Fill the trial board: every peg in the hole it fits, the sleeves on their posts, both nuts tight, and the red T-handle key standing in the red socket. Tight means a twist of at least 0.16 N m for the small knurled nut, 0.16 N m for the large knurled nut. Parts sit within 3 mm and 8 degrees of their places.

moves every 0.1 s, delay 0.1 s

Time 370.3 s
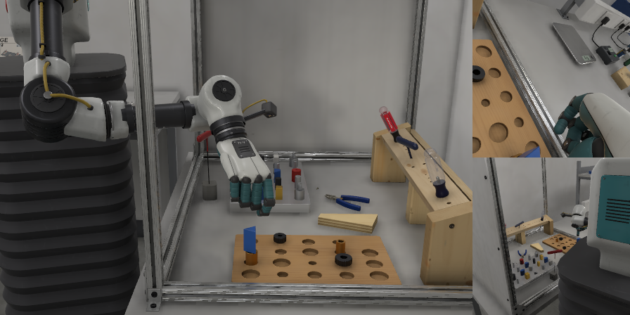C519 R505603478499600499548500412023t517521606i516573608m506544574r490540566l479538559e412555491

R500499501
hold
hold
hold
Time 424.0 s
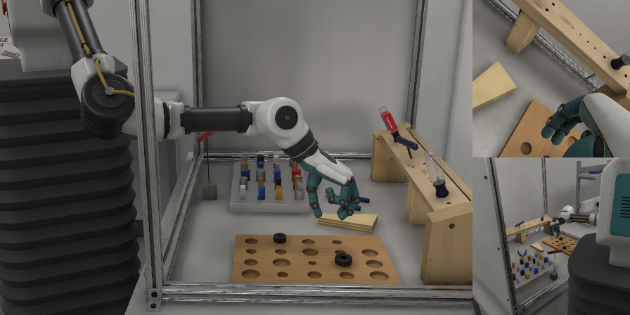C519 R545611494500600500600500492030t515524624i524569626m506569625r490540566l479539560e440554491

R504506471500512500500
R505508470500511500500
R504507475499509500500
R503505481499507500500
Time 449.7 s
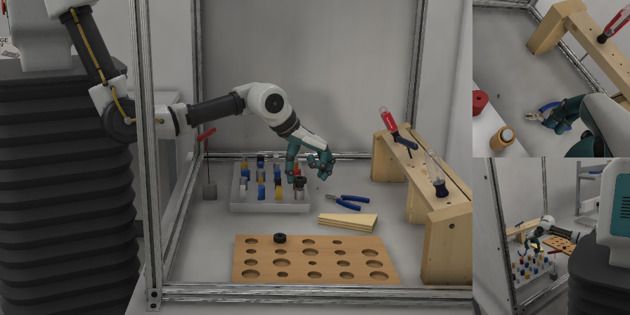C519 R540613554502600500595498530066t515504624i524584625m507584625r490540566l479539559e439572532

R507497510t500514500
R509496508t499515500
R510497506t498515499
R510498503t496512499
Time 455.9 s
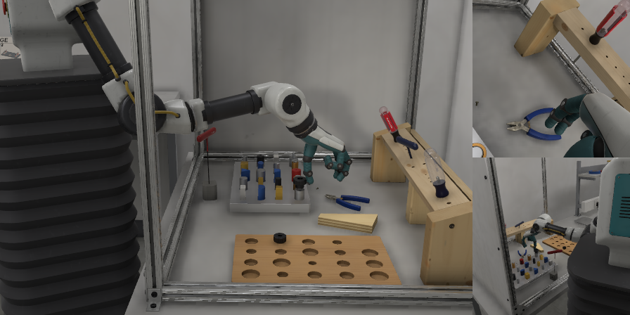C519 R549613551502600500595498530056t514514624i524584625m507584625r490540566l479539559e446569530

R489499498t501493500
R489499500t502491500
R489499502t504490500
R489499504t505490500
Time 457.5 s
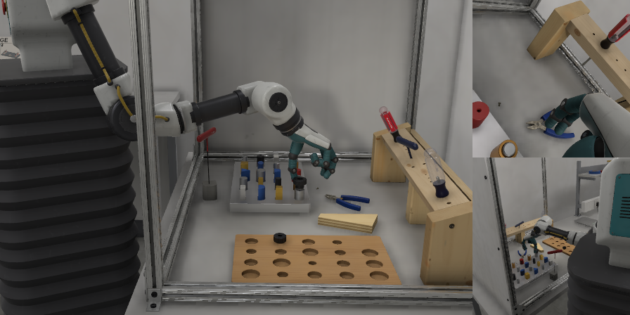C519 R543613557502600500595498530059t521510624i524584625m507584625r490540566l479539559e442571535

R507499503t493503500
R507499501t494501500
R507499500t495499500
R507498498t496498500
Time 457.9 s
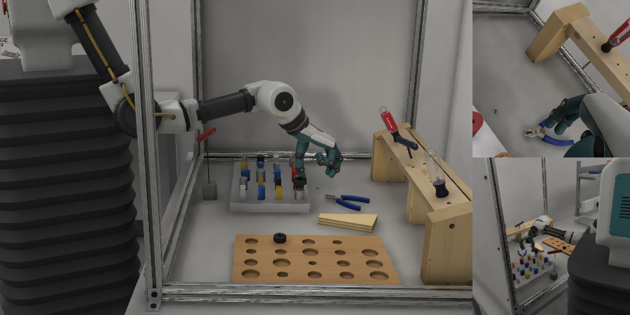C519 R547613558502600500595498530055t515514624i524584625m507584625r490540566l479539559e445570537

R506498497t498497500
R505498496t500496500
R503499495t502497500
R503498495
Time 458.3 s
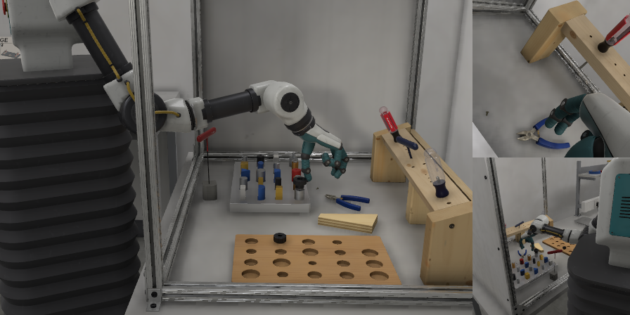C519 R550614556502600500595498530058t513511624i524584625m507584625r490540566l479539559e447569536

R501498494t502498500
R500498494
R498498493
R496498493
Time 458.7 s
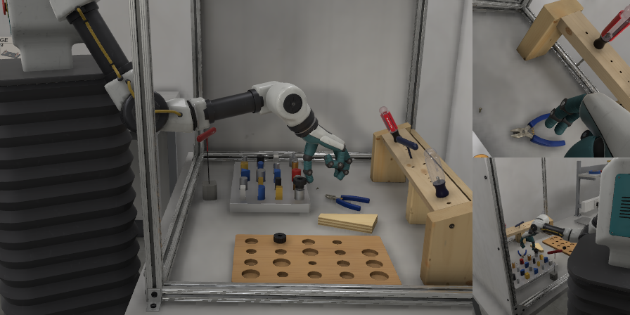C519 R550613554502600500595498530059t515510624i524584625m507584625r490540566l479539559e448568534

R494499494
R493499494t499497500
R492499495t499495500
R490499496t499493500
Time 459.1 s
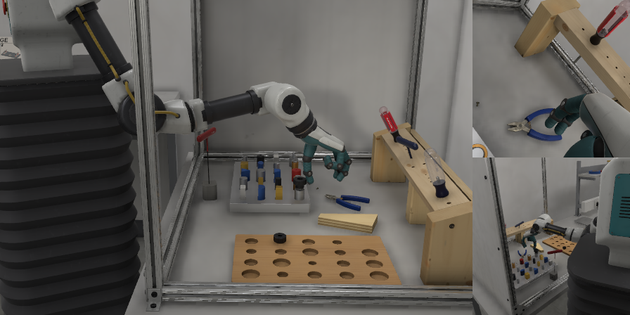C519 R549613551502600500595498530056t515514624i524584625m507584625r490540566l479539559e446569531

R489500498
R488500500t502490500
R488499502
R489500503t505490501
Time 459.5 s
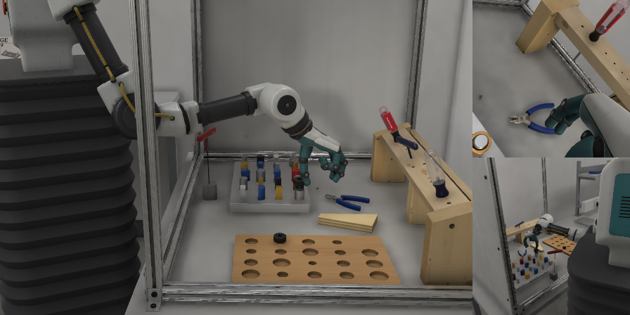C519 R546613550503600500595498531057t510513624i524584625m507584625r490540566l479539559e443570529

R490499506t508492501
R491499508t509495501
R493498509t510499500
R496498509t509503500
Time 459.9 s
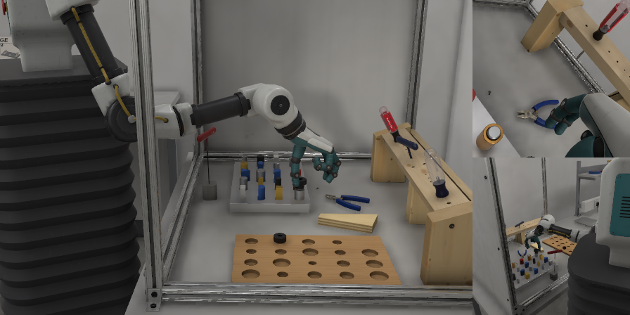C519 R542614551502600500595498531069t512501624i524584625m507584625r490540566l479539559e440571529

R498498506t507506500
Rt504509500
Rt501510500
Rt500511500
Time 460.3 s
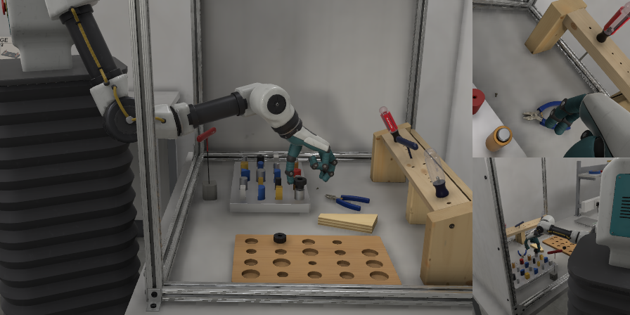C519 R541614552502600500595498530067t520502624i524584625m507584625r490540566l479539559e439572530

Rt499512500
R500497503t498513500
R499497504t497514500
R500497507t497514500
R503497510t498514500
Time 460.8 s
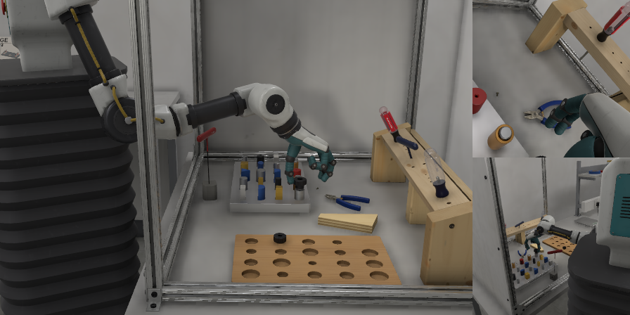C519 R540614553502600500595498530065t517505624i524584625m507584625r490540566l479539559e439572530

R505497512t499515500
R507496512
R510497510t498516500
R512497508t497515500
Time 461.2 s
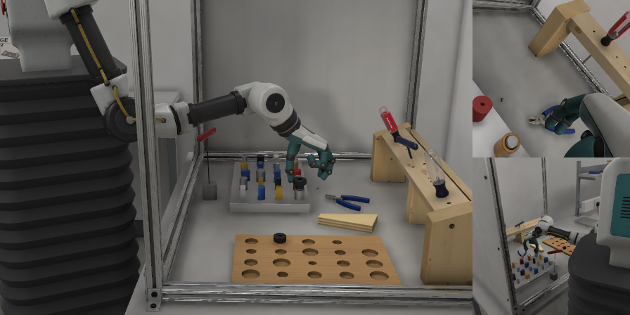C519 R541613557502600500595498530060t518510625i524584625m507584625r490540566l479539559e441572535

R511498505t495510499
R510498502t496503500
R509498500t499492500
R508498498t501488500
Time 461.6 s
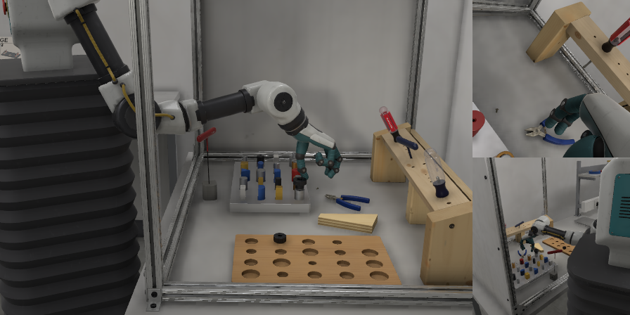C519 R547613558502600500595498530048t514521624i524584625m507584625r490540566l479539559e445570537

R507498496
R506498494t501494500
R504499492
R502499491
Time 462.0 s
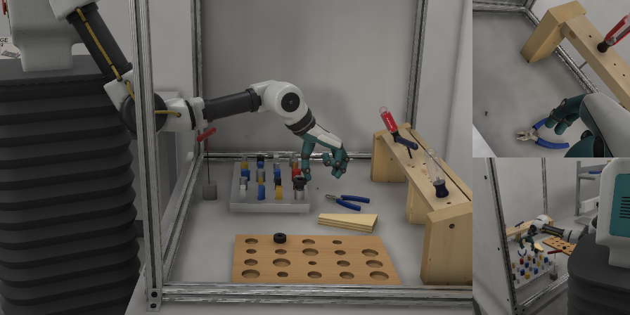C519 R550614556502600500595498530059t515510624i524584625m507584625r490540566l479539559e447569535

R500498490
R497498490
R494498491t499498500
R492499493
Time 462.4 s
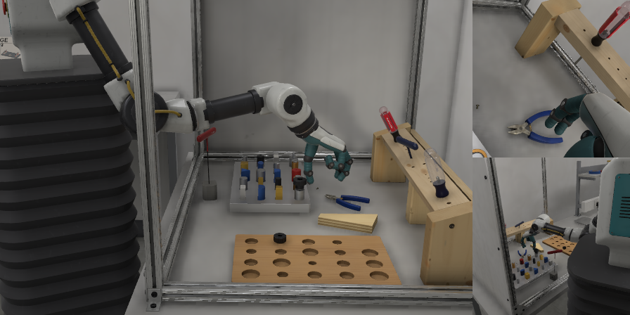C519 R550613552502600500595498530058t515511624i524584625m507584625r490540566l479539559e447569532

R490499495
R488499496t500495500
R487499498t501493500
R487499502t503492500
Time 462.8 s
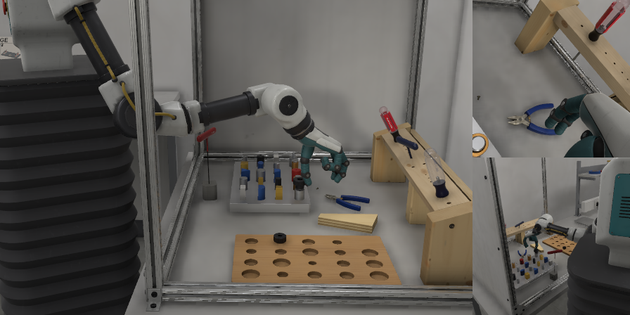C519 R547613549502600500595498530056t512513624i524584625m507584625r490540566l479539559e443570528

R488499505t504492500
R489499508t506494500
R490499510t508497500
R493498512
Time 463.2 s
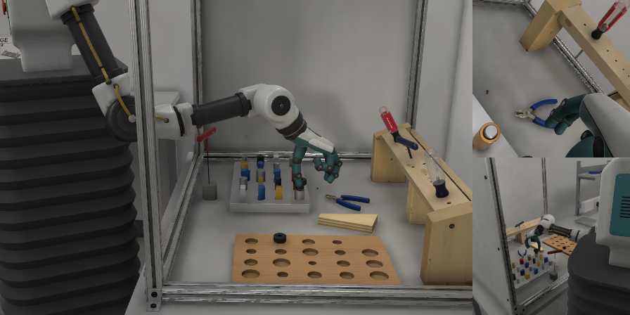C519 R542614550502600500595498531065t510504624i524584625m507584625r490540566l479539559e440571529

R496498513t509503501
R500498513t507505501
R503498513t506507501
R505498511t502508501
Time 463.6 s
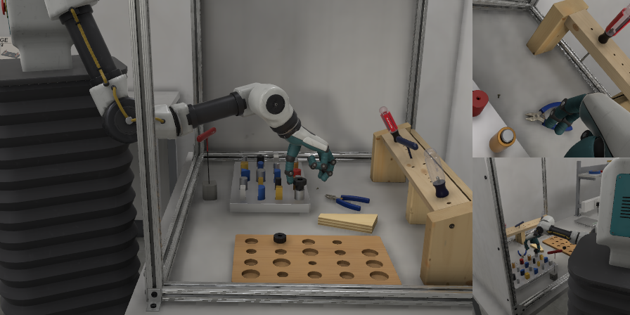C519 R541614555502600500595498530067t519503624i524584625m507584625r490540566l479539559e440572533

R507498509t499508500
R508498507t497507500
R509498505t496505500
R509498502t496503500
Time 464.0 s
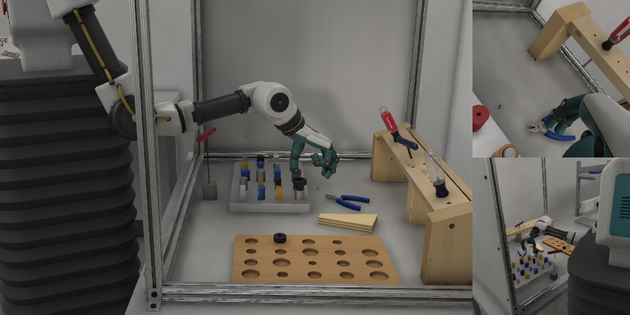C519 R544614558502600500595498530058t520511625i524584625m507584625r490540566l479539559e443571536

R509498500t496500500
R508498498t497498499
R507499496t498497500
R506498494
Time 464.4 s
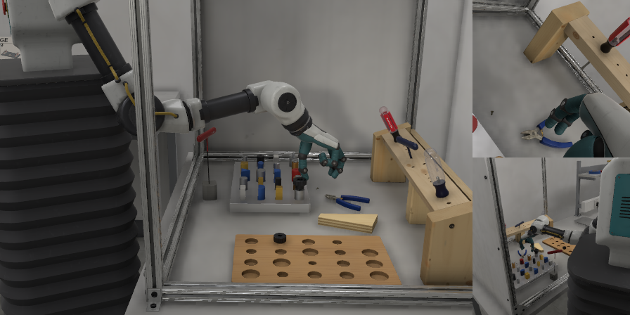C519 R548614558502600500595498530058t515512624i524584625m507584625r490540566l479539559e446569536

R504498492t500498500
R502498491
R500498491
R497498490
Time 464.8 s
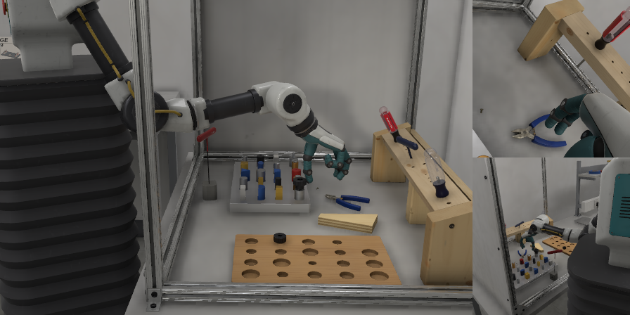C519 R550614554502600500595498530060t515510624i524584625m507584625r490540566l479539559e448568534

R494498491
R492499492
R490499494t500497500
R488499496
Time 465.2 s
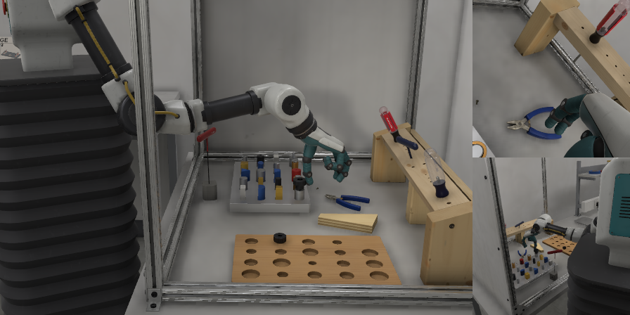C519 R549613550502600500595498530056t514513624i524584625m507584625r490540566l479539559e445569530

R487499499t501495500
R487499502t503494500
R488499505t504493500
R489499508t506495500
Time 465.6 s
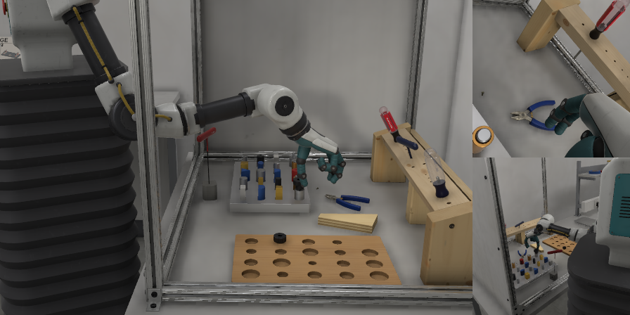C519 R544614549502600500595498531060t511510624i524584625m507584625r490540566l479539559e441570528

R491499511t508497501
R493498512t509499501
R497498513t509503501
R500498513t507506501
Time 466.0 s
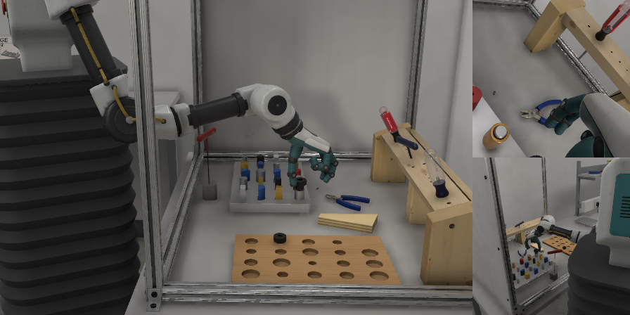C519 R541614552502600500595498531068t515501624i524584625m507584625r490540566l479539559e439572531

R503498512t504508500
R505498510t501509500
R506499509t499509500
R507499507t497507500
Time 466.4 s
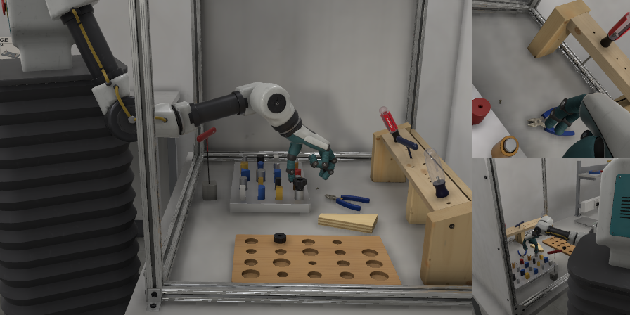C519 R542614557502600500595498530062t521507624i524584625m507584625r490540566l479539559e441572535

R509498505t496505500
R509498502t496502500
R509498500t496500500
R509498498t497497500
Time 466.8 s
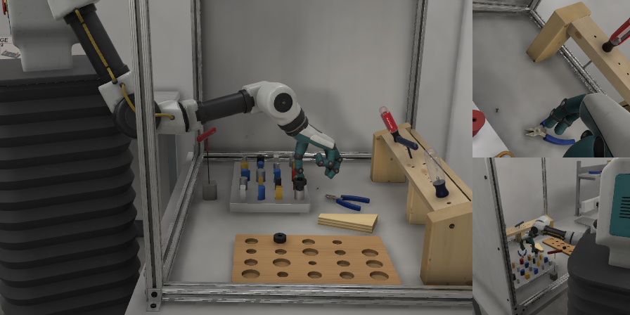C519 R546614558502600500595498530056t517513624i524584625m507584625r490540566l479539559e445570537

R508498495
R506498493
R504498492t500498500
R502498492
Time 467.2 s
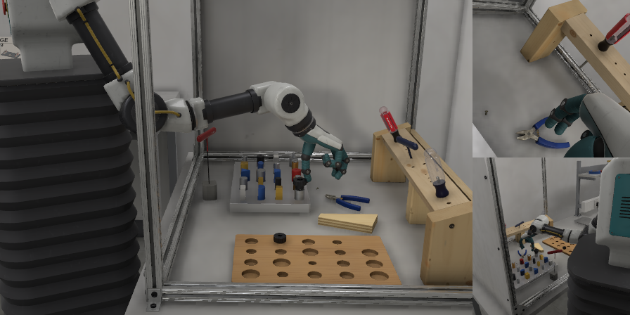C519 R550614556502600500595498530059t515511624i524584625m507584625r490540566l479539559e448569535

R500498491
R497499490
R494499491
R491499493
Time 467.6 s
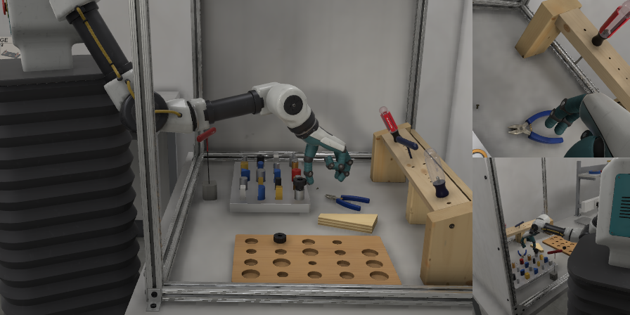C519 R550614552502600500595498530059t515511624i524584625m507584625r490540566l479539559e447568532

R490499494
R489499496t501495500
R487499499
R487499502t502493500
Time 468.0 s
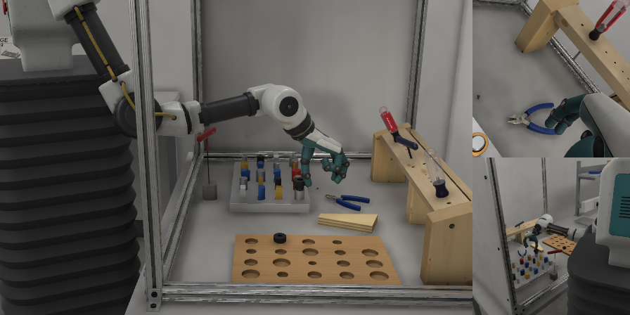C519 R547614549502600500595498530056t513514624i524584625m507584625r490540566l479539559e443570529

R487499504t504492500
R489498508t506492500
R490499510
R493498511t509498500
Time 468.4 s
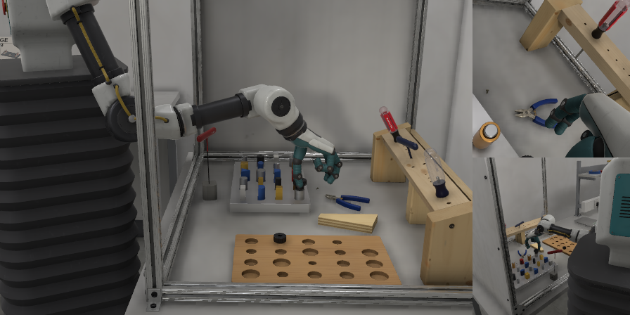C519 R543614550502600500595498531065t510505624i524584625m507584625r490540566l479539559e440571529

R496498508t509502501
Rt507505501
Rt505507501
Rt502508500
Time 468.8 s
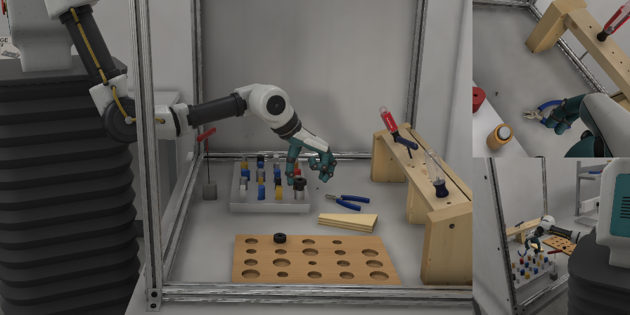C519 R541614552502600500595498530067t519502624i524584625m507584625r490540566l479539559e439572530

Rt500509500
R500498503t499511500
R500497505t499511500
R501497508t498512500
R503497510t499513500
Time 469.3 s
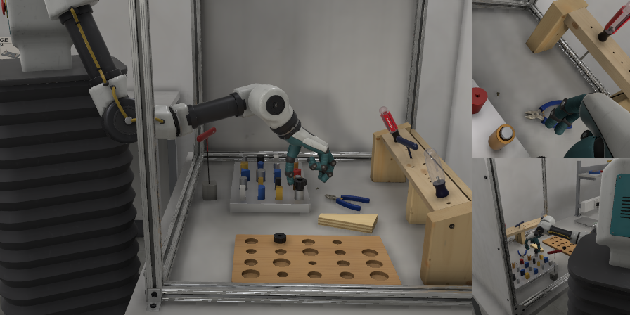C519 R540614553502600500595498530066t516504624i524584625m507584625r490540566l479539559e439572531

R504497511t500514500
R506497511t500515500
R509497510t498515500
R510498507t497513499
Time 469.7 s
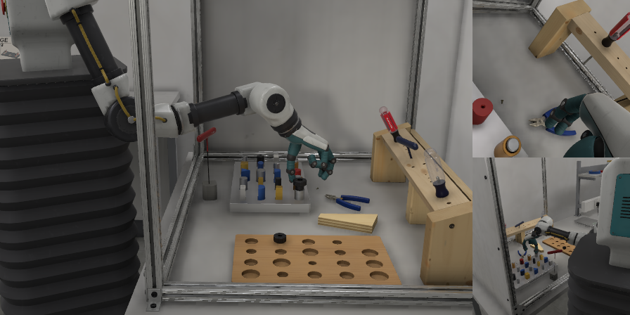C519 R542614557502600500595498530057t519513625i524584625m507584625r490540566l479539559e441572535

R511498504t496508499
R510499502t497501500
R509498500t498494500
R508498498t500491501
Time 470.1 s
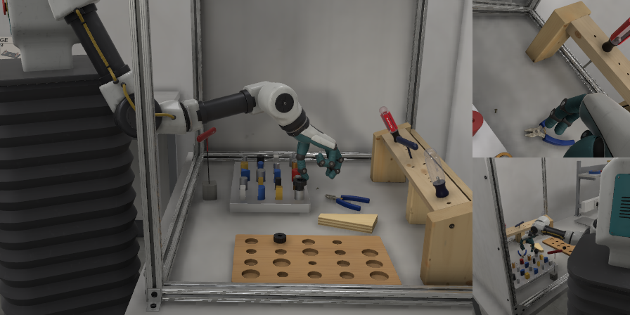C519 R547614558502600500595498530051t515518624i524584625m507584625r490540566l479539559e445570537

R507498496t500491500
R506498495
R504498492
R502498491
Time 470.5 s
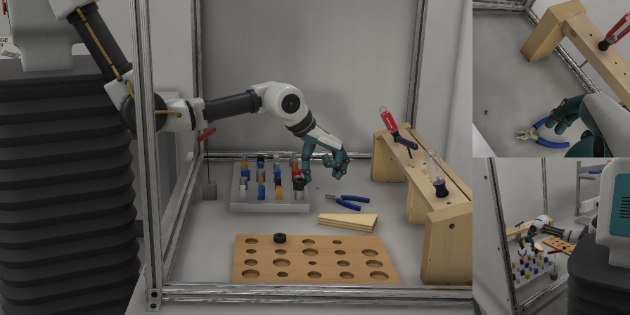C519 R550614556502600500595498530059t515510624i524584625m507584625r490540566l479539559e447569535

R500498490
R497499491
R494498492t500498500
R492498493
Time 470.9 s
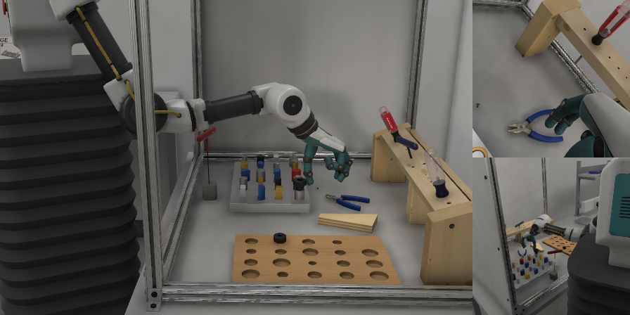C519 R550614552502600500595498530057t515512624i524584625m507584625r490540566l479539559e447569532

R491499494
R489499496t500493501
R487499498t501492501
R487500501t502491501
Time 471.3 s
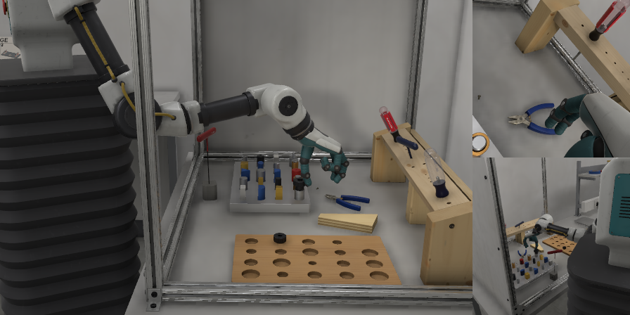C519 R547614549503600500595498530057t512513625i524584625m507584625r490540566l479539559e444570529

R487500504t504492500
R488500507t505493500
R491500510t507496500
R493499512t508499500
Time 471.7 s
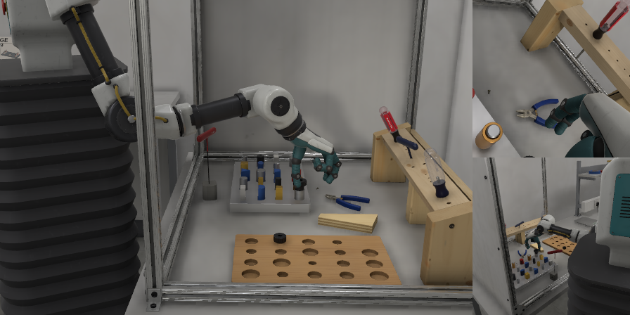C519 R542614551502600500595498531067t512502624i524584625m507584625r490540566l479539559e440571529

R496498513t508504500
R499497513t506507500
R503497512t504509500
R505498510t501509500
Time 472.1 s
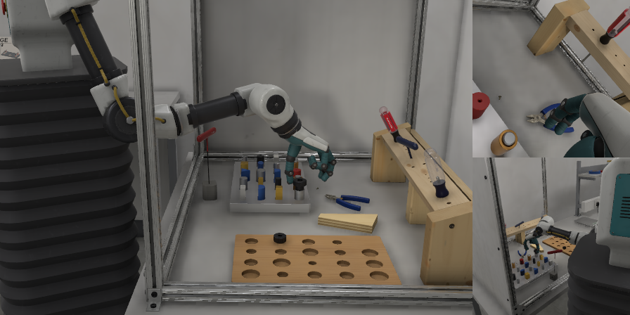C519 R541614555502600500595498530066t520503624i524584625m507584625r490540566l479539559e440572533

R506498509t499509500
R508498507t497508500
R509498505t495506500
R509498503
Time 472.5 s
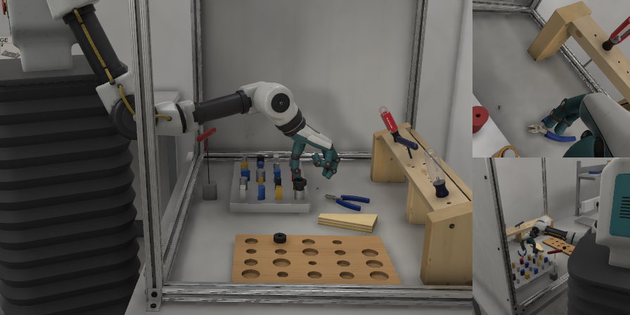C519 R545614558502600500595498530057t519512624i524584625m507584625r490540566l479539559e443571536

R509498500t495501500
R508498498t497498500
R507499496t499496500
R506499494
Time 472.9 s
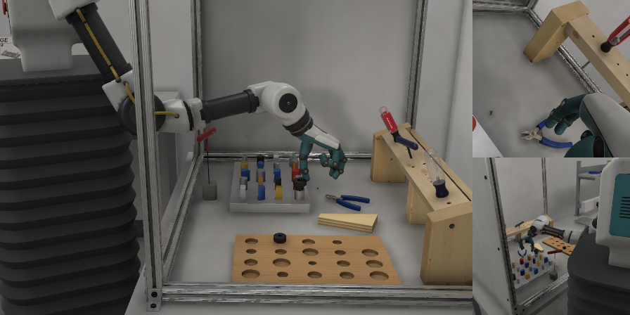C519 R549614557502600500595498530058t514512624i524584625m507584625r490540566l479539559e446569537

R504498492
R502498491
R500498491
R497499491
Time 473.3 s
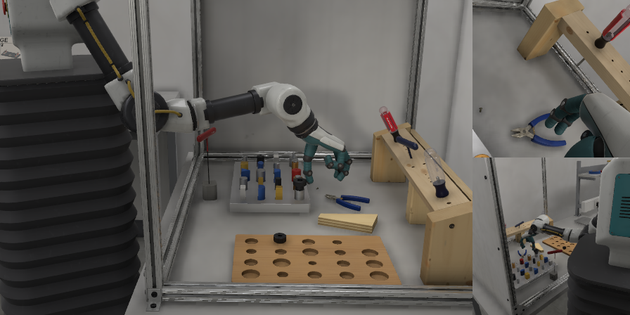C519 R550614553502600500595498530059t515510624i524584625m507584625r490540566l479539559e448568534

R495498492
R492499493
R490499494t501497500
R489499495
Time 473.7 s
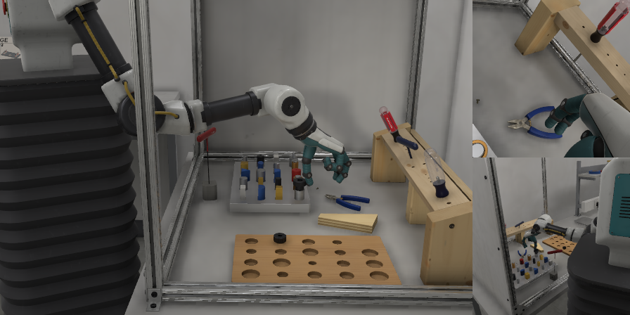C519 R548614550502600500595498530055t514514624i524584625m507584625r490540566l479539559e445569530

R487499498t501493501
R487499502t502492501
R487499505t504491501
R489499508
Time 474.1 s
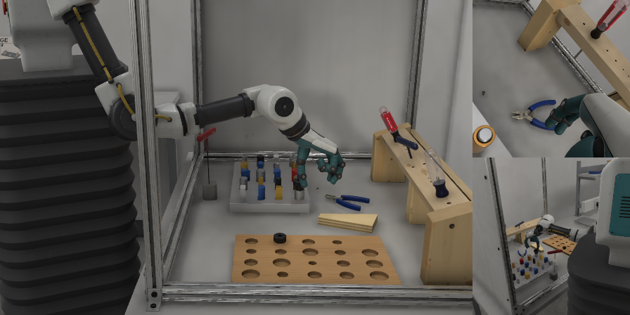C519 R544614549503600499595498531060t510510624i524584625m507584625r490540566l479539559e442570528

R490499510t508495500
R492498512t510498500
R496498513t510502500
R499498513t508506500
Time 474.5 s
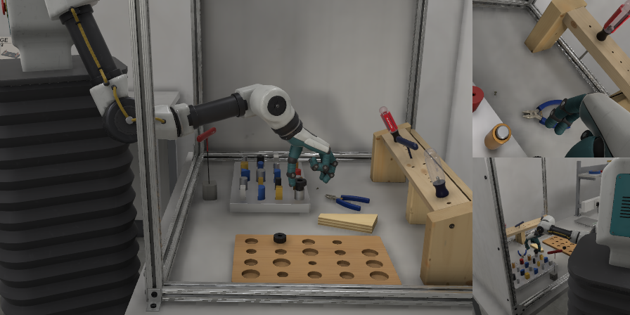C519 R541614553502600500595498531069t516501624i524584625m507584625r490540566l479539559e439572531

R502498512t504508500
R505499510t501508500
R506499509t499507500
R507498507t497506500
